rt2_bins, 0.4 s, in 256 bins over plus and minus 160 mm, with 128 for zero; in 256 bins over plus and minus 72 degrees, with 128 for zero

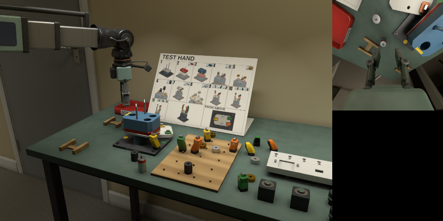R 635 -228 129, -1 1 -100, -72 -69 0, 39. Base. Camera -176 -850 456, 82 45 -35, 47 -88 -2

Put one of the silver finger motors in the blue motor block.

0 131 134 103 127 127 131 152 128 128 128
